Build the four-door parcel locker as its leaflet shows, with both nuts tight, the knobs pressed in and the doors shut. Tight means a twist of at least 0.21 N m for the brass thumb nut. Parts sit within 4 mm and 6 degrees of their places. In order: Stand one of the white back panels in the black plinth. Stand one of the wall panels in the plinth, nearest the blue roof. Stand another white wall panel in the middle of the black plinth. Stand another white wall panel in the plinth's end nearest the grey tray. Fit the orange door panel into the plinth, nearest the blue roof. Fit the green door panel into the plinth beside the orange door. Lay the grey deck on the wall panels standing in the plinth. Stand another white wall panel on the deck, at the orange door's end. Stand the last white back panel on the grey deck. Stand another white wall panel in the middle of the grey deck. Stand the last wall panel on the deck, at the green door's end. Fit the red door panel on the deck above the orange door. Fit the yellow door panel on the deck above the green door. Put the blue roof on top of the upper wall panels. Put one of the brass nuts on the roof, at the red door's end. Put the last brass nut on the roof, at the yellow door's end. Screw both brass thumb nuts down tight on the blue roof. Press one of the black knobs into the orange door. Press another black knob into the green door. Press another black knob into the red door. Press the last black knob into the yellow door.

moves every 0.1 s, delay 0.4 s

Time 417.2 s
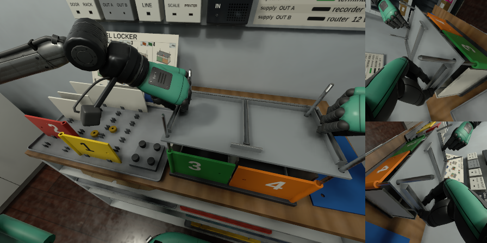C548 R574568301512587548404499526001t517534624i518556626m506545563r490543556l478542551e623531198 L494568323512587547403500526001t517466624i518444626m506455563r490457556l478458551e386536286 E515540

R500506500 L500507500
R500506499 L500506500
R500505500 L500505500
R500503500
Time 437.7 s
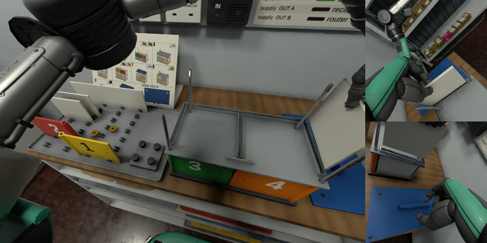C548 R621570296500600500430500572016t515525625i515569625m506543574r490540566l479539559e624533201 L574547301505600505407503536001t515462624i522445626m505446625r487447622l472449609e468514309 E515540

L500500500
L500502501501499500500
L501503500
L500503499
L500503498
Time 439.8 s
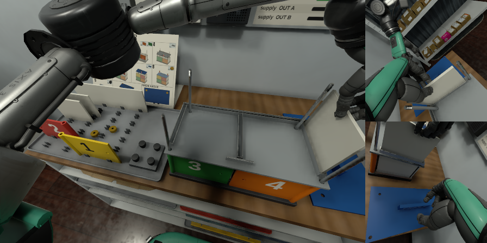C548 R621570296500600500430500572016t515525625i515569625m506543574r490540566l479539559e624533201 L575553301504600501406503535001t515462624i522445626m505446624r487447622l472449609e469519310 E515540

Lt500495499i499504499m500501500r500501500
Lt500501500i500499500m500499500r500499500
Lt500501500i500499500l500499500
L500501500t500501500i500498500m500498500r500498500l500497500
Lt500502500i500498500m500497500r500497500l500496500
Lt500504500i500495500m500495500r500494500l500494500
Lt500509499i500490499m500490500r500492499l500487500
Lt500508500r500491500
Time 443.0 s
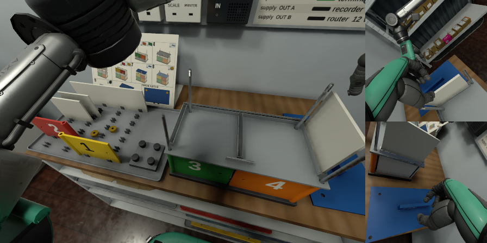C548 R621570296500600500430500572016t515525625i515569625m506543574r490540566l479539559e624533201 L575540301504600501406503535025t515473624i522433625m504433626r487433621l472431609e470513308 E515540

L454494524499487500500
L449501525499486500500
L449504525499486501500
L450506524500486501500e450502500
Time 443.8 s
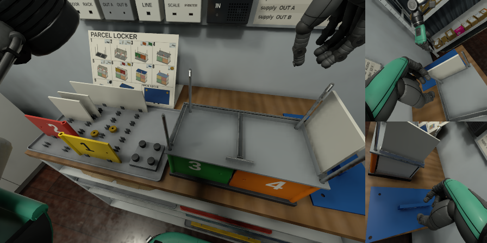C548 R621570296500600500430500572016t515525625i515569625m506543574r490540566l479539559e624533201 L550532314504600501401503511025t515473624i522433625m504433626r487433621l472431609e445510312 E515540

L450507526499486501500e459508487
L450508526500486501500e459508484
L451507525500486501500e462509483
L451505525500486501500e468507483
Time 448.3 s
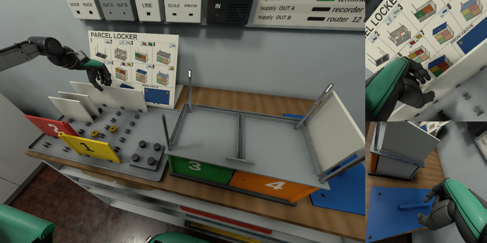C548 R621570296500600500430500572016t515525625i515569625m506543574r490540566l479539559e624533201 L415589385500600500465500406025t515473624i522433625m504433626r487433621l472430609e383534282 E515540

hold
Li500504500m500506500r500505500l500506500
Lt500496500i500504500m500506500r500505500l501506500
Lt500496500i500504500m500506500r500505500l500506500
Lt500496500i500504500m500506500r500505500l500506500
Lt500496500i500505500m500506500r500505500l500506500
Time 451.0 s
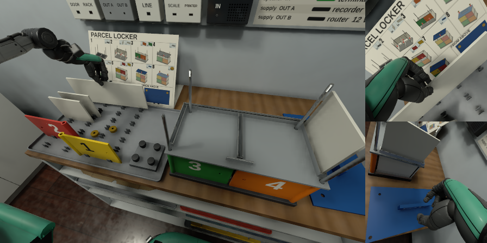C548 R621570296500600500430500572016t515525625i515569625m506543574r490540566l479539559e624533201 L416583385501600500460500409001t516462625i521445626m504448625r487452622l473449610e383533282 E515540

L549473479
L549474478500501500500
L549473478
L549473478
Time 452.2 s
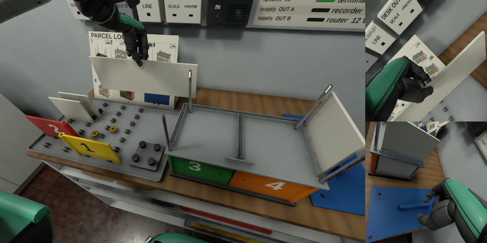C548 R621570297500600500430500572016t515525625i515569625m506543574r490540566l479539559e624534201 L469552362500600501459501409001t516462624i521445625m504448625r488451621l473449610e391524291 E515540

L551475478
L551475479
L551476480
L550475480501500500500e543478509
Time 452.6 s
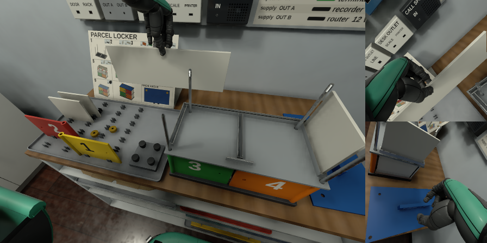C548 R621570296500600500430500572016t515525625i515569625m506543574r490540566l479539559e624533201 L488541354501600501459501409001t516462625i522445625m504448625r488451621l473449610e401516299 E515540

L550474479t498483493e543476504
L546474479e543478501
L542477481e540482499
L536481484500501499500e534485497
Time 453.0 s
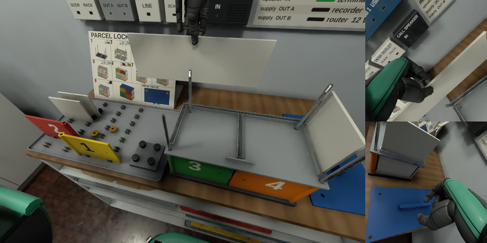C548 R621570297500600500430500572016t515525625i515569625m506543574r490540566l479539559e624534201 L509531345501600501459501409001t516462625i522445625m504448625r488451621l473449610e417508305 E515540

L530484487
L523487490
L517490493
L511493495
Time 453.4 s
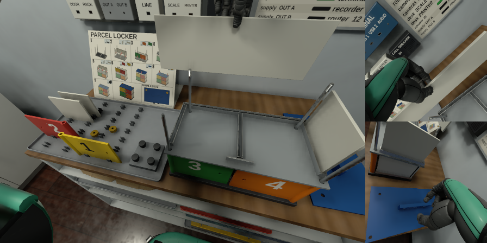C548 R621570296500600500430500571016t515525625i515569625m506543574r490540566l479539559e624533201 L528521337501600502459502409001t516462624i522445625m504448625r488451621l473449610e435498306 E515540

hold
L500498499501500500500
L499499500
hold
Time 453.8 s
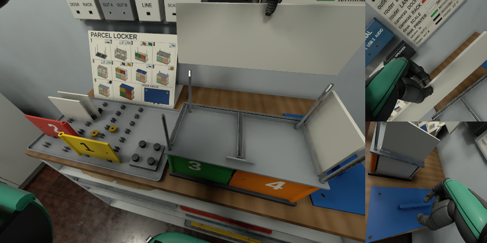C548 R621570296500600500430500572016t515525625i515569625m506543574r490540566l479539559e624533201 L538516332501600501458502409001t516462624i522445625m504448625r488451621l473449610e445495305 E515540

L500501500500501500500
L500503500501504501500
L500511500501505501500
L499523500
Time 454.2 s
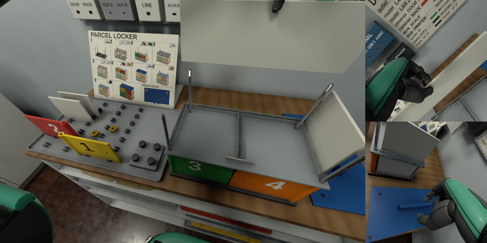C548 R621570296500600500430500572016t515525625i515569625m506543574r490540566l479539559e624533201 L539515332501600502458503409001t516462624i522445625m504448625r488451621l473449610e447494304 E515540

L499535500
L499542500e491513507
L500543500
L500538499
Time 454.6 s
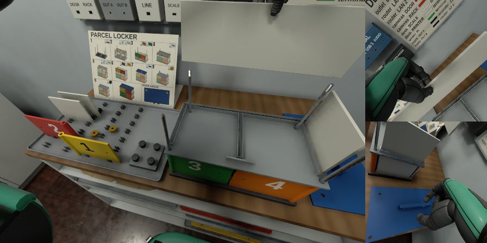C548 R621570296500600500430500572016t515525625i515569625m506543574r490540566l479539559e624533201 L540517332500600503454503411001t516462624i522445625m504448625r488451621l473449610e446495305 E515540

L500532499
L499527499
L499521499
L499516499
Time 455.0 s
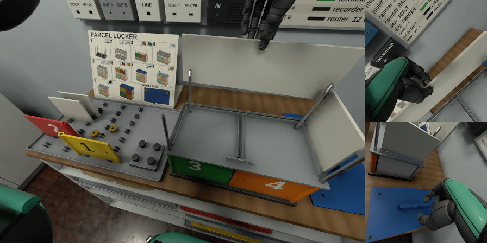C548 R621570296500600500430500572016t515525625i515569625m506543574r490540566l479539559e624533201 L539533332500600503454503411001t516462624i522445625m504448625r488451621l473449610e443501308 E515540

L499509500t498484494m501506497r500501499
hold
hold
hold
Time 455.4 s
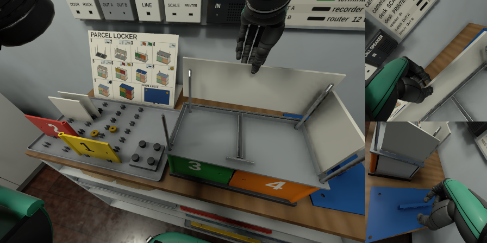C548 R621570296500600500430500572016t515525625i515569625m506543574r490540566l479539559e624533201 L539545332500600503454503411001t516462624i522445625m504448625r488451621l473449610e442506310 E515540

L500500499
L501501499499499500500
L501503499
L501503499
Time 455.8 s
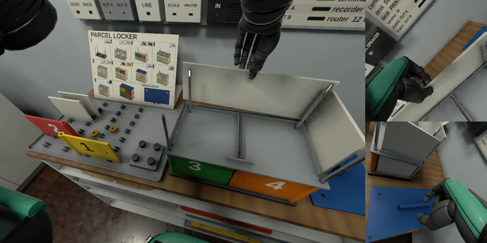C548 R621570296500600500430500572016t515525625i515569625m506543574r490540566l479539559e624533201 L539548332500600503454503411001t516462624i522445625m504448625r488451621l473449610e442507311 E515540

L500503500
L500502500
L501502499
L503502498
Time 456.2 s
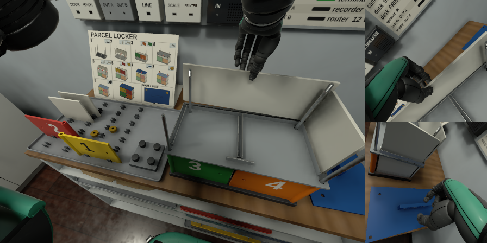C548 R621570296500600500430500572016t515525625i515569625m506543574r490540566l479539559e624533201 L539549332500600502455502411001t516462624i522445625m504448625r488451621l473449610e442507311 E515540

L504503498e504497499
L502504499
L501504499
L501504499
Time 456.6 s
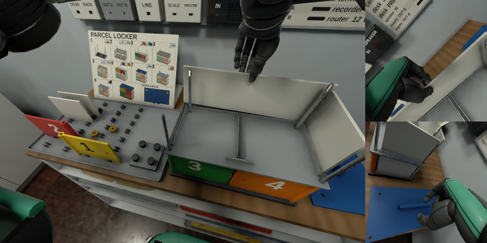C548 R621570296500600500430500572016t515525625i515569625m506543574r490540566l479539559e624533201 L540550332500600502455502411001t516462624i522445625m504448625r488451621l473449610e442508311 E515540

L500504499500500499500
L502500500500500500500
hold
L501496499
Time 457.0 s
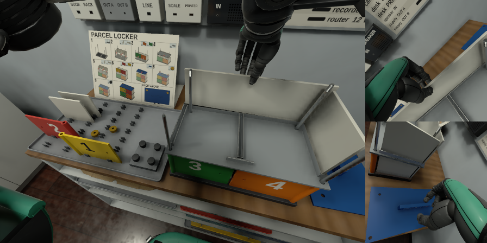C548 R621570297500600500430500572016t515525625i515569625m506543574r490540566l479539559e624534201 L540551332501600502455502411001t515462624i522445625m504448625r487451621l473449610e443507311 E515540

hold
Li499510496r500501500
hold
hold
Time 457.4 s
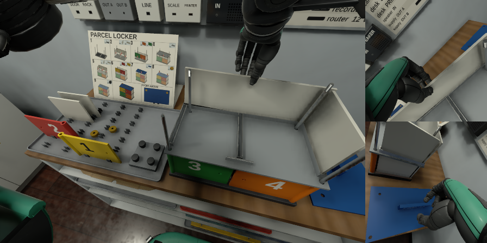C548 R621570296500600500430500571016t515525625i515569625m506543574r490540566l479539559e624533201 L541551332501600502455502411001t515462624i522445625m504448625r488451621l473449610e443507311 E515540

L500496499499500499500
L500492499
L500490500
L499491500
hold
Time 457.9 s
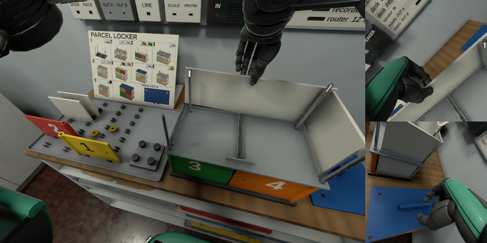C548 R621570296500600500430500572016t515525625i515569625m506543574r490540566l479539559e624533201 L541551331501600503455502411001t515462624i522445625m504448625r487451621l473449610e443507311 E515540

hold
L500499500
hold
hold
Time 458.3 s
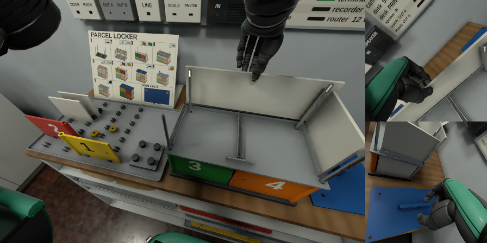C548 R621570296500600500430500572016t515525625i515569625m506543574r490540566l479539559e624533201 L541548331501600502455502411001t515462624i522445625m504448625r487450622l473449610e443507311 E515540

L499498502500499501500
L498498504500499502500
hold
L499499501
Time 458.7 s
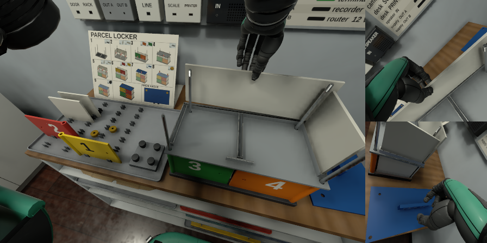C548 R621570296500600500430500572016t515525625i515569625m506543574r490540566l479539559e624533201 L541548331501600502455502411001t515462624i522445625m504448625r487450622l473449610e443506310 E515540

hold
hold
L499499500501499500500
L499501499
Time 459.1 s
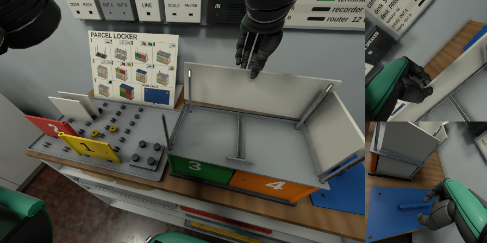C548 R621570296500600500430500572016t515525625i515569625m506543574r490540566l479539559e624533201 L540548332500600501456501410001t515462624i522445625m504448625r487450622l473449610e443506310 E515540

L498503498500499501500
L498504498
L499504499
L500503500
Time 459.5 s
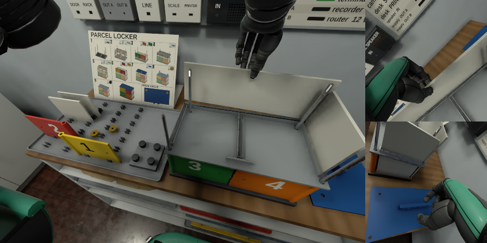C548 R621570296500600500430500572016t515525625i515569625m506543574r490540566l479539559e624533201 L540548332500600502456502410001t515462624i522445625m504448625r487450622l473449610e443506310 E515540

L500502500
L502502499
L504502498
L503503499
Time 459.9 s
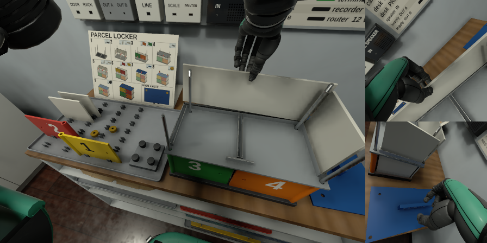C548 R621570296500600500430500572016t515525625i515569625m506543574r490540566l479539559e624533201 L539549332499600502457501410001t515462624i522445625m504448625r487450622l473449610e443506311 E515540

L501504500500500499500
L499504500
L498503500500500499500
L498502500500500499500t500484494r500502499
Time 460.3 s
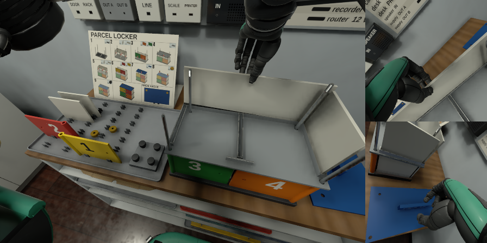C548 R621570296500600500430500572016t515525625i515569625m506543574r490540566l479539559e624533201 L540551332499600502457501410001t515462624i522445625m504448625r487450622l473449610e444507311 E515540

L498502500500500498500
L498503500
L498504500
hold
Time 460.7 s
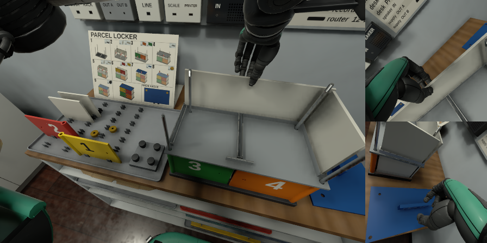C548 R621570296500600500430500572016t515525625i515569625m506543574r490540566l479539559e624533201 L540553332500600502457501410001t515462624i522445625m504448625r487450622l473449610e444508311 E515540

hold
L500499500
hold
hold
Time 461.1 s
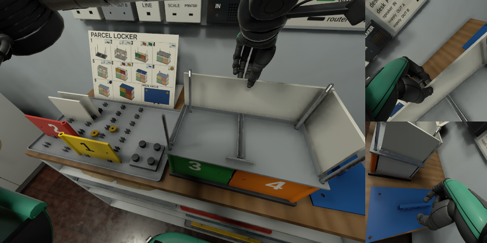C548 R621570296500600500430500572016t515525625i515569625m506543574r490540566l479539559e624533201 L540554332501600502457502410001t516462624i522445625m504448625r487451622l473449610e442509311 E515540

hold
L500500500t499486496i499508497m500505498r501502499
Lt500494498i499503499m500502499r500501500
Lt500501500i500499500m500499500r500499500
Ll500499500
Lt500501500i501498500m500498500r500498500l500497500
Lt500502500i500498500m500498500r500497500l500496500
Lt500504500i500495500m500495500r500494500l500495500
Lt500509500i500490500m500488500r500486500l499486500
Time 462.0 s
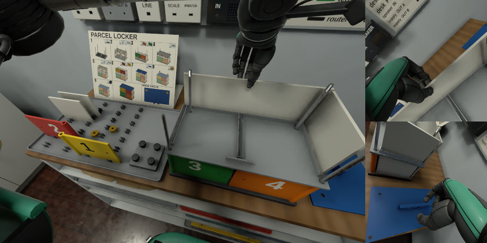C548 R621570296500600500430500572016t515525625i515569625m506543574r490540566l479539559e624533201 L540554332501600502457502410003t516464625i521444625m504447625r487450622l473449610e442509312 E515540

Li500492500m500489500r501489500l500489500
Lr500491500l501492500
Lt500501499m500497500r500495500l500495500
Lr500497500
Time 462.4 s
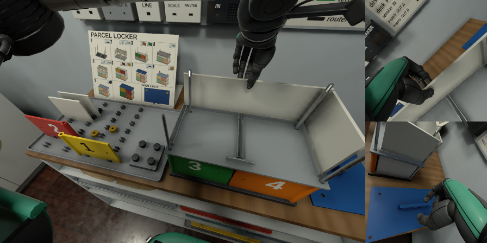C548 R621570296500600500430500572016t515525625i515569625m506543574r490540566l479539559e624533201 L540554332501600502457502410010t516467625i521440625m504443625r487445622l473444609e442509312 E515540

hold
Lt499500500
hold
hold
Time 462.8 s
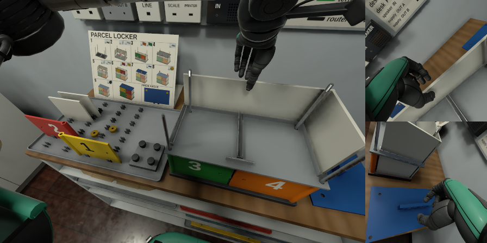C548 R621570296500600500430500572016t515525625i515569625m506543574r490540566l479539559e624533201 L540554332501600502457502410024t516473624i522434625m504433625r487433622l473432610e442509312 E515540

hold
L499496499
L499491499
L499483499
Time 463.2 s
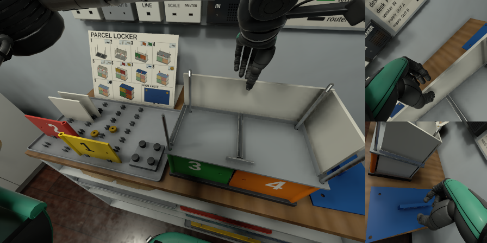C548 R621570296500600500430500572016t515525625i515569625m506543574r490540566l479539559e624533201 L540554332501600502457502410025t515473624i522434625m504433625r487433622l472431610e442509312 E515540

L499477499
L500474499
L500475500
L500484501
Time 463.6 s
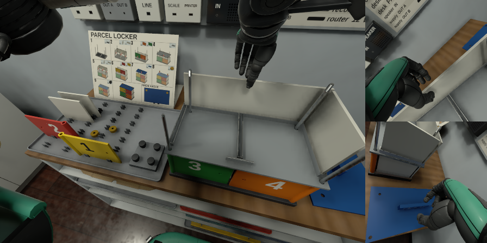C548 R621570296500600500430500572016t515525625i515569625m506543574r490540566l479539559e624533201 L539552332501600502457502410025t515473624i522434625m504433625r487433622l472431610e442509311 E515540

L500493500
hold
hold
L497489501t500496500i499503500m500504500r500504500l500503500
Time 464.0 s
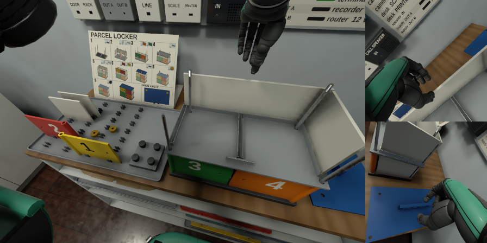C548 R621570296500600500430500572016t515525625i515569625m506543574r490540566l479539559e624533201 L539542332501600502457502410025t515473624i522434625m504433625r487433622l472431610e442506310 E515540

L492480503i499502500m500501500e493492496
L480478505500499500500t500499500m500501500r500502500e483492495
L466485508t500498500i500502500m500501500r500501500e471498496
L454496512499498500500t501492498i500505499m500503499e459506496
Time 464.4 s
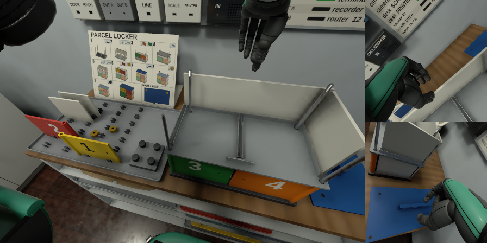C548 R621570296500600500430500572016t515525625i515569625m506543574r490540566l479539559e624533201 L539541332501600502457502410024t515473624i521434625m504433625r487433622l472431610e443505310 E515540

L447506515t500499500i500501500m500501500e452511494
L445512515499498500500t501494498i500503499m500502499
L446512513t500504501i500498500m500500501
L446514513500498501500
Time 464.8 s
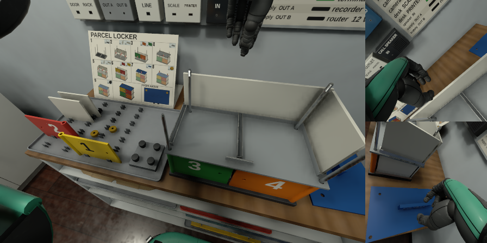C548 R621570297500600500430500572016t515525625i515569625m506543574r490540566l479539559e624534201 L530534335501600502458502409018t515470624i521437625m504436625r487436622l472434610e436503309 E515540

L446515514i500498501
L445516515e458518478
L445516515499498500500e459519475
L446515515e464519474
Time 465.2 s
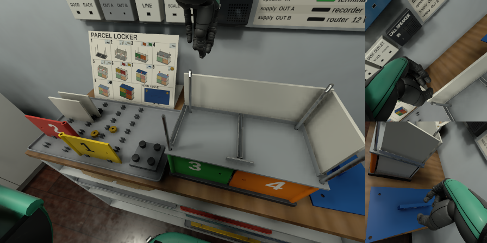C548 R621570297500600500430500572016t515525625i515569625m506543574r490540566l479539559e624534201 L508539340502600501460502408013t516466623i521439625m504437625r487437622l472434610e417509305 E515540

L446514515500498500500e468518473
L445515515500498501500e471518472
L445514515e474516471
L446516515499498501500
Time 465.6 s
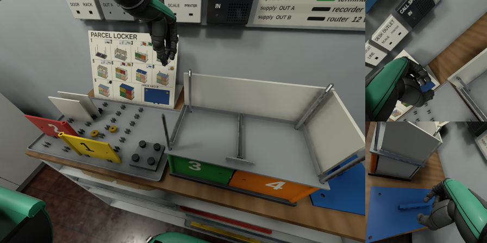C548 R621570296500600500430500572016t515525625i515569625m506543574r490540566l479539559e624534201 L485545347502600501462501407017t515469624i521437625m504437626r487437622l472434610e399517297 E515540

L447515515
L446515514500498500500
L445514514500498500500
L446513514
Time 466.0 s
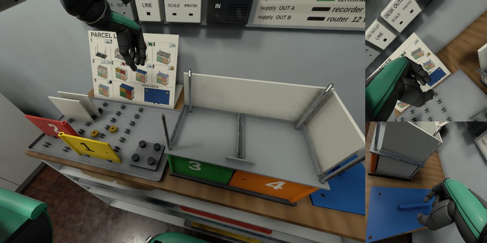C548 R621570296500600500430500572016t515525625i515569625m506543574r490540566l479539559e624534201 L463551353501600501464501407017t515469624i521437625m504437626r487437622l472434610e386524285 E515540

L447514514500498500500
L447515514
L445515514500498501500
L444514513
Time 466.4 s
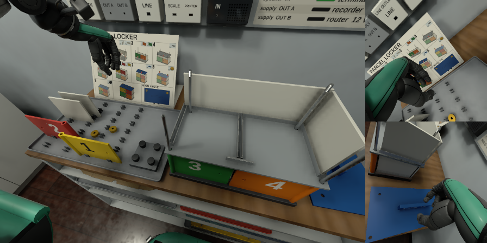C548 R621570297500600500430500572016t515525625i515569625m506543574r490540566l479539559e624534201 L441557359501600500467500406017t515469624i521437625m504437626r487437622l472434610e379530275 E515540

L445513513500498500500
L446514513500498500500
L447516513
L454522511500498501500
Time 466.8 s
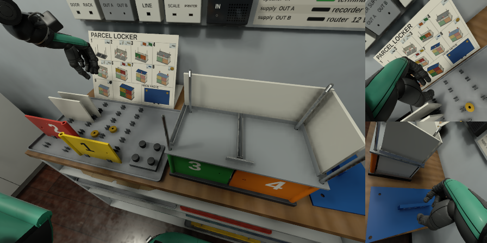C548 R621570297500600500430500572016t515525625i515569625m506543574r490540566l479539559e624534201 L419563365501600500469500405017t515469624i521437625m504437626r487437622l472434610e376532268 E515540

L463527509
L476529506
L485528504
L493523503
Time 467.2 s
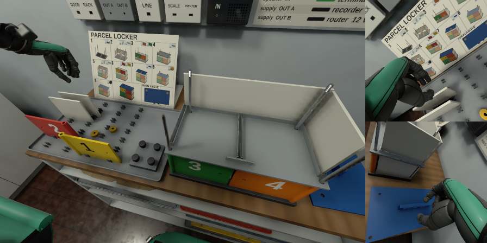C548 R621570297500600500430500572016t515525625i515569625m506543574r490540566l479539559e624534201 L397570370501600499470500404017t515469624i521437625m504437626r487437622l472434610e376533266 E515540

L498516501
L500509500
hold
hold
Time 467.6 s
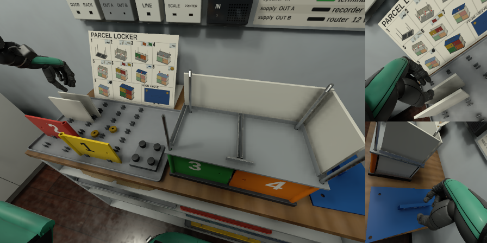C548 R621570297500600500430500572016t515525625i515569625m506543574r490540566l479539559e624533201 L388581373501600499472499404017t515469624i521437625m504437626r487437622l472434610e376534267 E515540

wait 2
L500505501
L501510502
L501513501501501500500
L500511500
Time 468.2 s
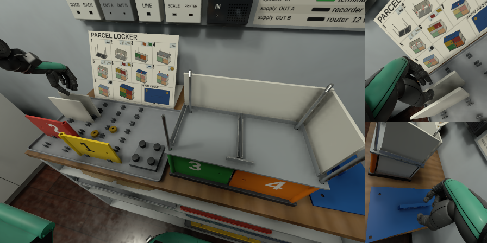C548 R621570297500600500430500572016t515525625i515569625m506543574r490540566l479539559e624534201 L388585373500600499472500404017t515469624i521437625m504437626r487437622l472434610e376534267 E515540

hold
L500502500
hold
hold
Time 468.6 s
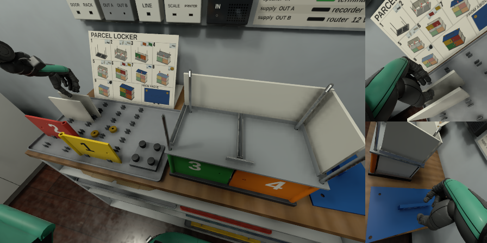C548 R621570297500600500430500572016t515525625i515569625m506543574r490540566l479539559e624534201 L388588374500600500471500404017t515469624i521437625m504437626r487437622l472434610e376534268 E515540

Lt500498500i500503500m500504500r500503500l500504500
Lt500496500i500505500m500506500r500505500l500506500
Li500506500m500506500r500505500l500506500
Lt500496501i500506500m500506500r500505500l500506500
Lt500496500i500506499m500506499r500505500l500506500
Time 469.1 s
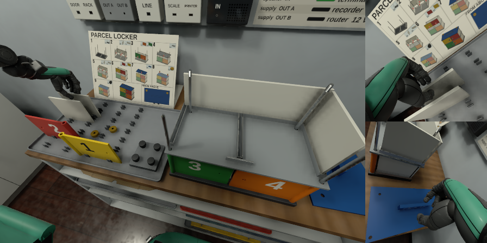C548 R621570297500600500430500572016t515525625i515569625m506543574r490540566l479539559e624534201 L388590374500600500471500404017t515469624i521437626m504437626r487437622l472434610e376534268 E515540

Lt500496500i500506500m500506500r500505500l501506500
Lt500498500i500503500m500501500r500506500l501505499
Lt500493498i500503499m500501499r500506500l500505499
Lt501487496i500504497m500502498
